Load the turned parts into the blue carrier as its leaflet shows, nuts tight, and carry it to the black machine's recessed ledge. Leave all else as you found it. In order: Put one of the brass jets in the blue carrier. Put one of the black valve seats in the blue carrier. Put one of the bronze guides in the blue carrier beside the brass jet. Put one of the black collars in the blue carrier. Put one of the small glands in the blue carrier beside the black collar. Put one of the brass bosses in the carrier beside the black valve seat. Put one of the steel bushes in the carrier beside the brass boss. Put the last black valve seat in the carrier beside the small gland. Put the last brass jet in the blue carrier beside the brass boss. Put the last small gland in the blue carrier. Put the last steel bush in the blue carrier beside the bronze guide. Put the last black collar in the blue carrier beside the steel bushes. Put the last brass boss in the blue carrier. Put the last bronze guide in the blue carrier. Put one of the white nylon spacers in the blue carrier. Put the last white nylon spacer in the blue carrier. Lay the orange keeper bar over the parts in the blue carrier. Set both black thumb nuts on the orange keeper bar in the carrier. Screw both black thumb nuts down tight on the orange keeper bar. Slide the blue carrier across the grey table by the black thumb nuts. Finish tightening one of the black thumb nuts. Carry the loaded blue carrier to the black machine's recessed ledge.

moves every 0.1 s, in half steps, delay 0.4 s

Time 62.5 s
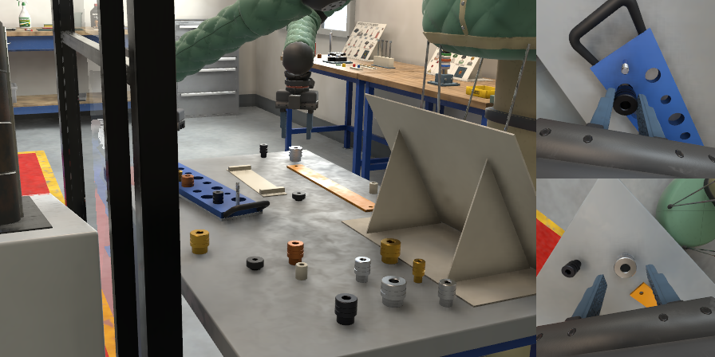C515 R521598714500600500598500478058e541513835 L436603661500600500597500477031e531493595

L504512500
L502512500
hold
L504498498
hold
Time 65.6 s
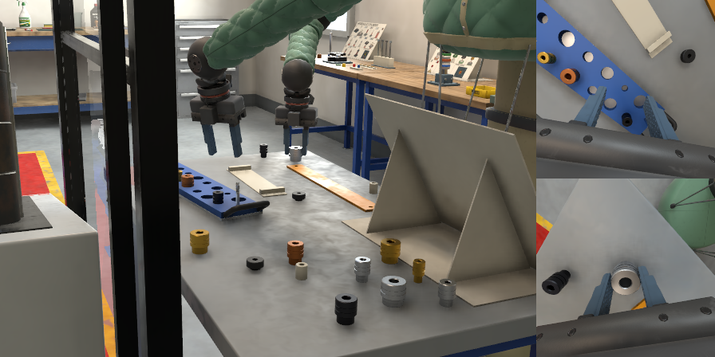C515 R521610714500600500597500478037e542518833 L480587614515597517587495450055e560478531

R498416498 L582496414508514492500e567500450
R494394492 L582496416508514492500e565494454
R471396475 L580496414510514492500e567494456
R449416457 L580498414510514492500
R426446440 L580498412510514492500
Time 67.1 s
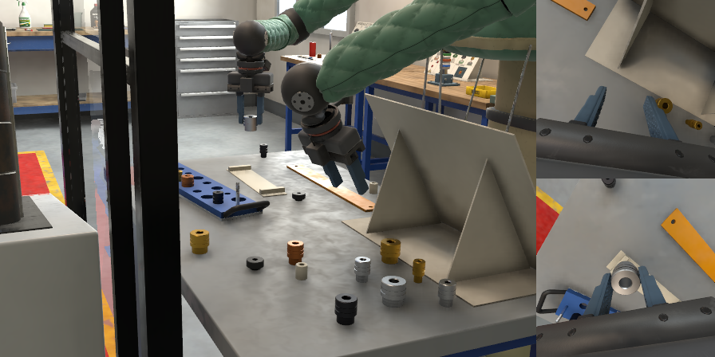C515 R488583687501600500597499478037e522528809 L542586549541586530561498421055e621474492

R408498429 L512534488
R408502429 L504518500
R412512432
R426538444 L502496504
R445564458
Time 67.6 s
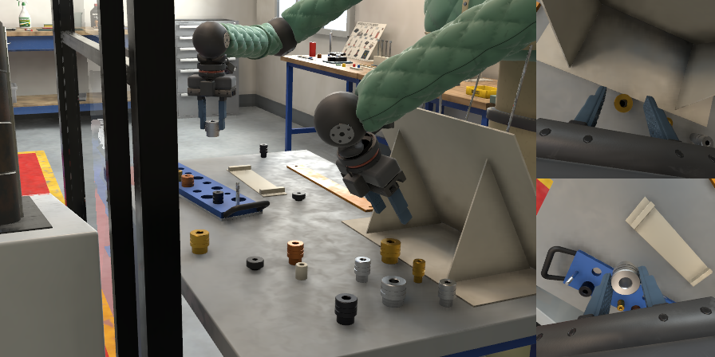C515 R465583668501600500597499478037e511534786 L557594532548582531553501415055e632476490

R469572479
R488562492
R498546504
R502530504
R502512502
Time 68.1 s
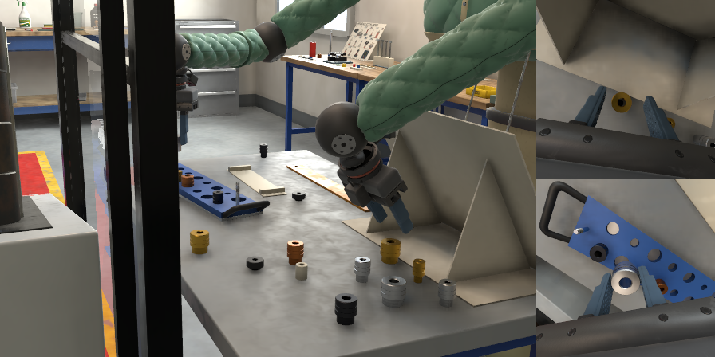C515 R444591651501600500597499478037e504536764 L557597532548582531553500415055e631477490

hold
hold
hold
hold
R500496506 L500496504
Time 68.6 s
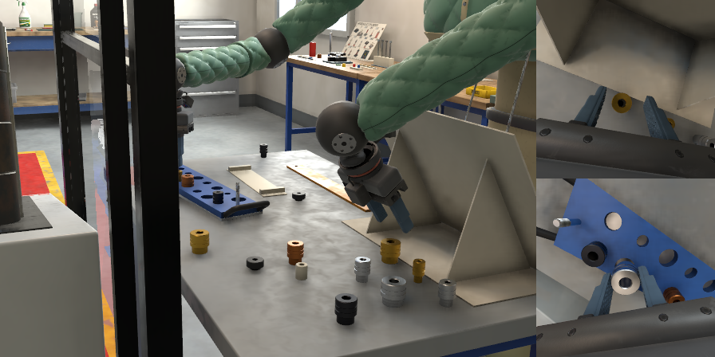C515 R442602650500600500597500478037e505540760 L557597532548582530553500415055e631477490

R500496508 L498496506
R500496508
hold
hold
hold
R502498500
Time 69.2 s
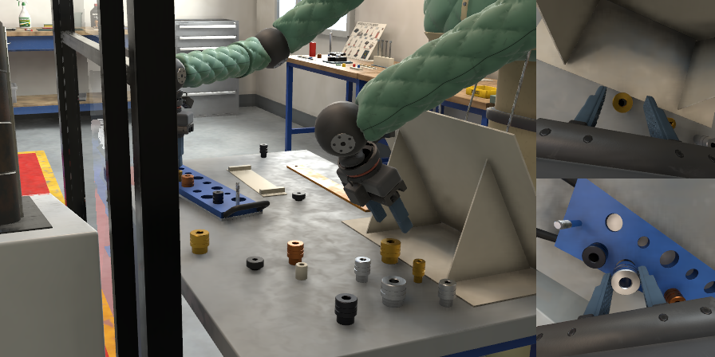C515 R442602650500600500597500478037e505540761 L557597532548582530553500415055e631477490

R500498500
R500498500
R500498502
R502502502
R502506502
R502510502e495500482
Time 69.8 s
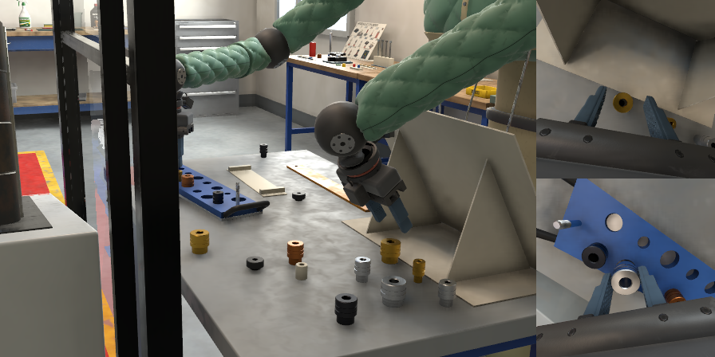C515 R442603650500600500597500478037e506540761 L557597532548582531553500415055e631477490

R502512504
R500514504
R502514502
hold
hold
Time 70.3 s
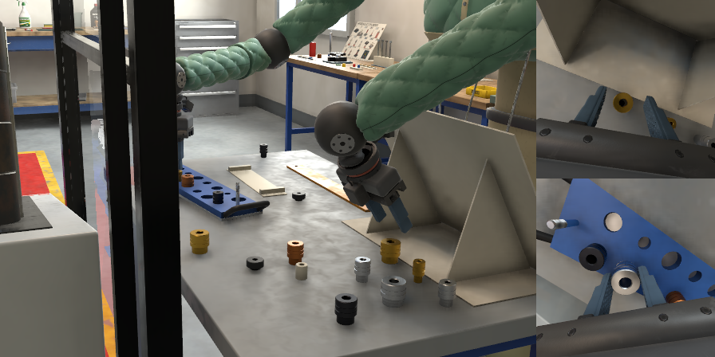C515 R442605650500600500597500478037e506540760 L557597532548582531553500415055e631477490

hold
L500510504
L500524504
L502538502
L502542500
L502534502
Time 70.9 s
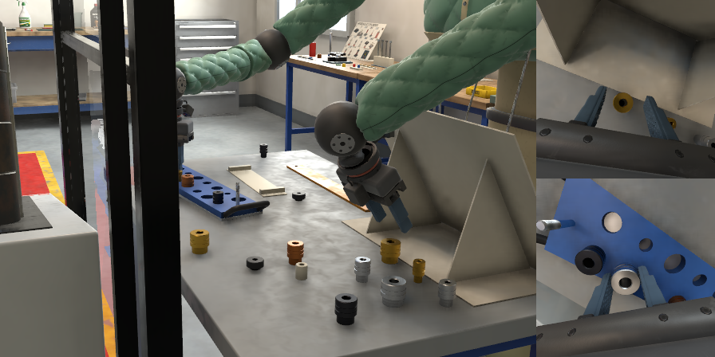C515 R442608650500600500597500478037e506540760 L557597532548582531553500415055e631477490

L500522502500500500500
L502512504
L500506504
L500500502
hold
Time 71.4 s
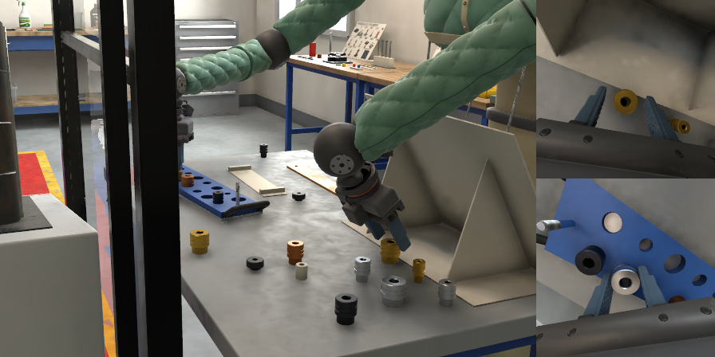C515 R442608650500600500597500478037e506540760 L557606532548582531553500415055e628482492

R500500502500500500510 L502496502500500500467
hold
hold
hold
R502492504 L500494502
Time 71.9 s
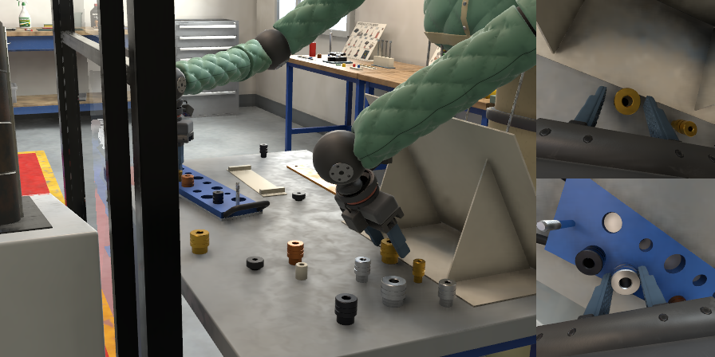C515 R442608650500600500597500478037e506540760 L556608532548582531553500415055e627484492

R502476504 L502476502
R502454504500500500496 L500450502e498476496
R510424512 L498416506498496500500
R521406525 L492390512500492500500
R539418551 L473392529500486500500
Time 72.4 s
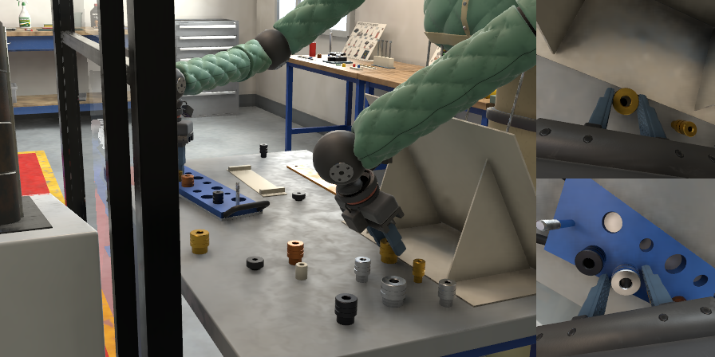C515 R442608650500600500597500478047e506540760 L556608532548582531553500415034e627484492

R556444572 L449410549500484498500e466478505
R566474588 L428446570500482498500e430494516
R569492592 L416476578500482498500e417512524
R571502592 L410494583502480500500e409522531
R573500590 L410496583502480500500e407524535
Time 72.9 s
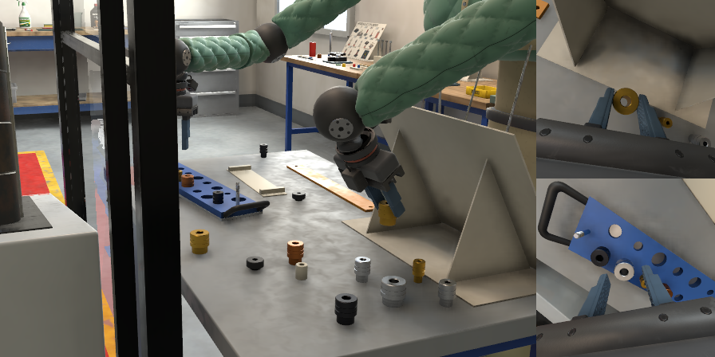C515 R446591655499600500597501478047e505536769 L554589535546583533558500418034e633474490

R575500592 L412498582500480500500e411524537
R575496594 L414496584500482502500e409524541
R575498592 L416496580500482502500e413522542
R575498592 L412496580500480502500e413526546
R575500592 L410498581500480500500e413526550
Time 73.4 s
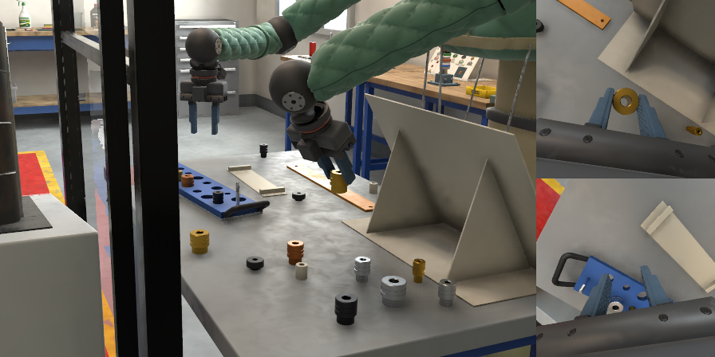C515 R463588677500600500597500478043e514532794 L533582553541582541571500429034e616475494

R570498588 L412498580500482500500e413524554
R573502590 L410498581500480502500e416522556
R570506586 L412496578500480502500
R564526576 L412496578500480502500
R550544559 L416498576500482500500
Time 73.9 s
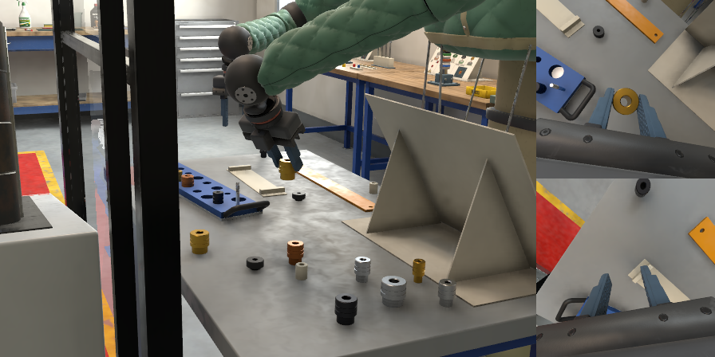C515 R481587701500600500597500478043e527520819 L510582574534582547581500442034e596479504

R529546533 L414504574500482500500e422526572
R512534512 L416512572500482502500e426528574
R504520500 L428540564500482502500e434544576
L447566547500484502500e450556569
L473572527
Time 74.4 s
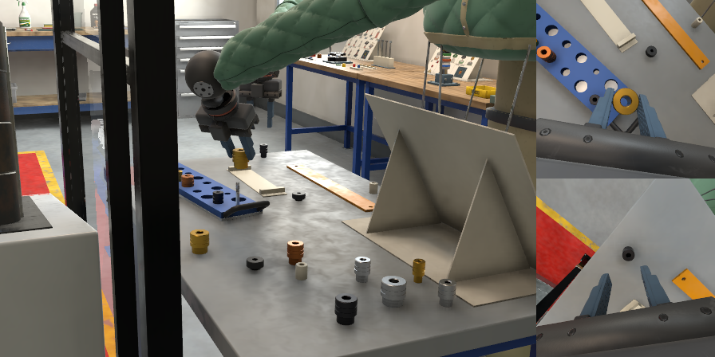C515 R497593722500600500597500478043e538505837 L486582595526582552590499456034e577484517

L492560508
L504542496
L504528496
L504514498
hold
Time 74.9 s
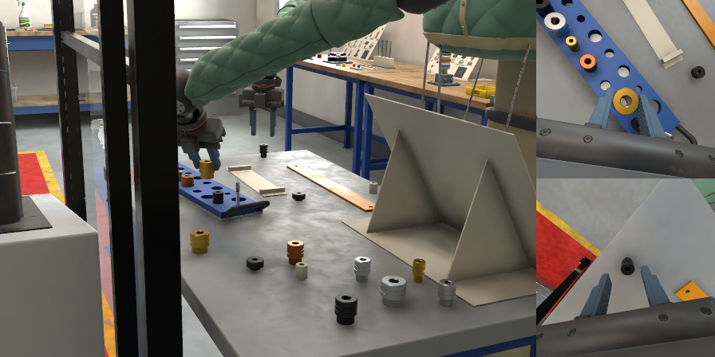C515 R498599724500600500597500478043e539506837 L469594610519582555595499468034e563493532

hold
hold
hold
hold
R504496498 L504494496
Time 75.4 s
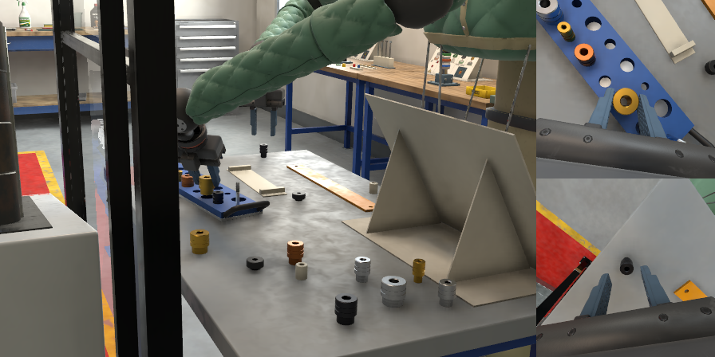C515 R499598724500600500597500478043e539506837 L469601610518582555595500468034e563498535

R504496496 L504496494
R504496496 L504496494
hold
hold
hold
L504498500
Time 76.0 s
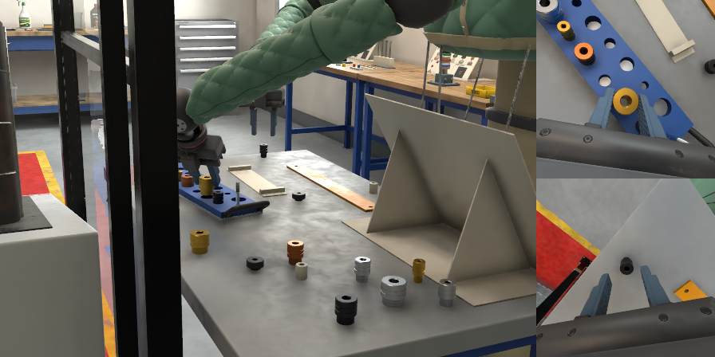C515 R499598723500600500597500478043e539506837 L469601609518582554595500468034e563497534

L504500500
L504502500
L502504500
L502510500
L504512500
L504514500
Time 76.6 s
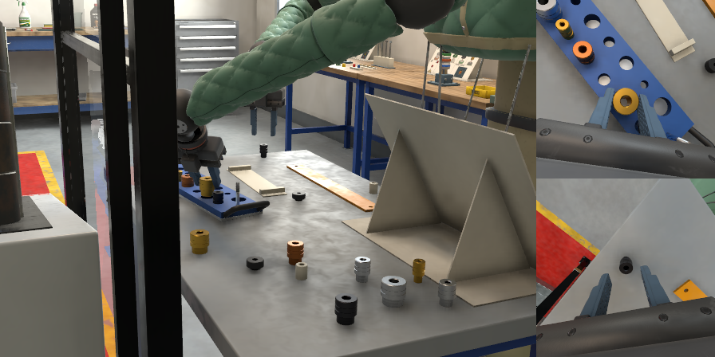C515 R499598723500600500597500478043e539506837 L469602609518582554595500468034e564498534

L504512500
hold
L502498498
hold
hold
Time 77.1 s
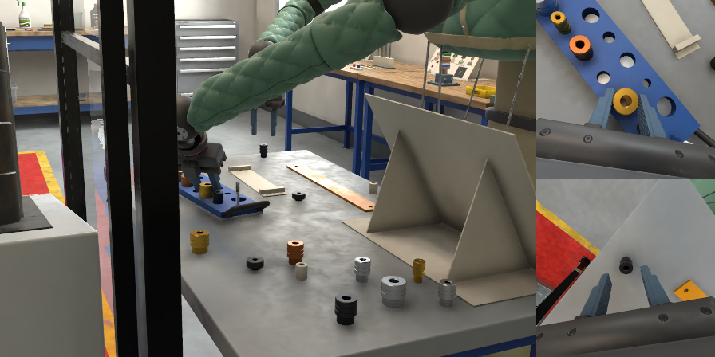C515 R499598723500600500597500478043e539506837 L469605609518582555595500468034e563500535

hold
hold
L502496500
L502498502
hold
hold
L504498500500500500511
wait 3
L502494500
L502474498
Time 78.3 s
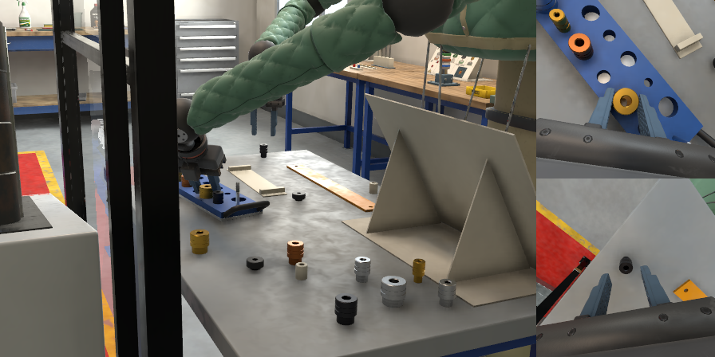C515 R499598723500600500597500478043e539506837 L469606609518582555595500469034e563501536

L504450496
L512420484e505456476
L527406471500498500500e515444460
L544418445
L562448420
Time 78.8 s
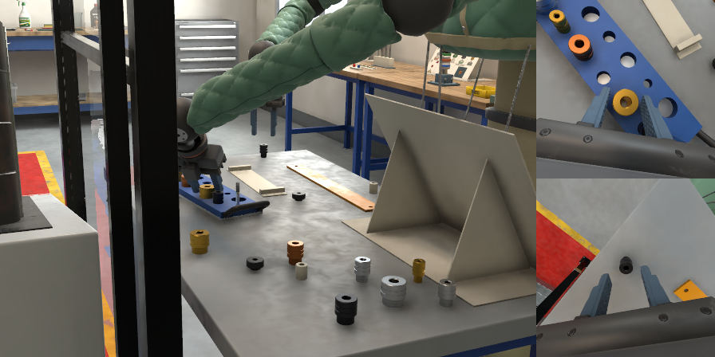C515 R499598723500600500597500478043e539506837 L469605610518582555595500468045e563500536

L573476406
L575490402e566490444
L575498404500498498500e569492448
R502498500 L573496408e569492452
L575498408e569496456
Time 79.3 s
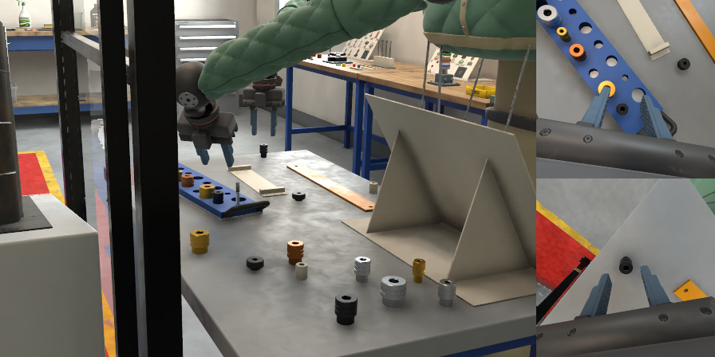C515 R499598723500600500597500478043e539506837 L477587599517582554595500470045e573487521

L575498404e571494458
L577498402500500500500e573494460
L575498404500498500500e571494464
L577498402e569496468
L575498406e567494472
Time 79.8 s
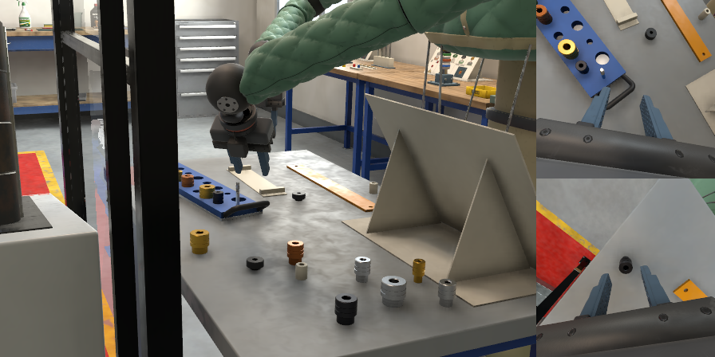C515 R499598723500600500597500478043e539506837 L496586575517582554596500471045e593483506

L575498406e569492474
L573498406500498500500e565494478
L573498404e565494480
L575498404e560496484
L575498404e560496486
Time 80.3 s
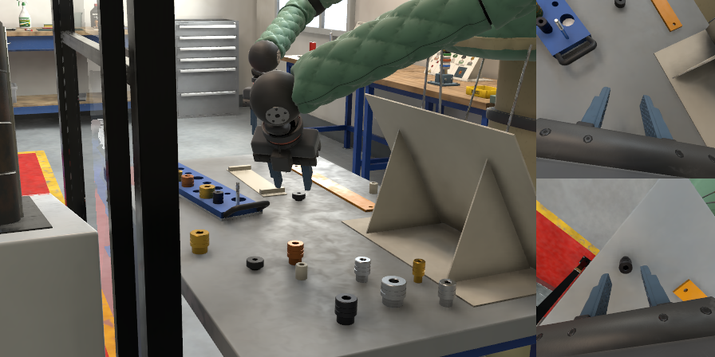C515 R499598723500600500597500478043e539506837 L515586551516582555596500472045e615480495

L575496406e556494488
L573498408500498500500e554498490
L573498408e550496493
L575498406e550496495
L575498406e542494495
